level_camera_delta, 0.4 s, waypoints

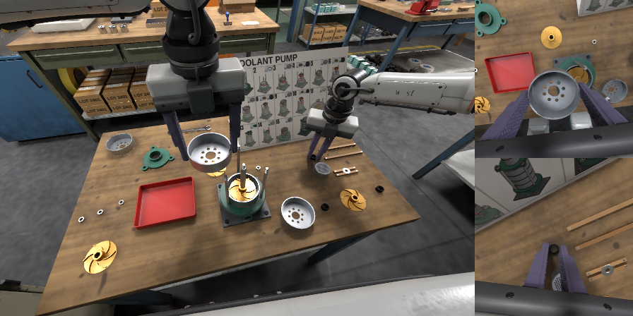R 268 477 409, 0 100 0, 94 0 -35, 19. L -57 275 252, 0 100 1, 98 0 22, 90. Base. Head -7 50. Camera 496, 0 77 64, 100 0 0

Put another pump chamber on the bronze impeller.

R500501500500500500498 L568505495500500499495 B500500500
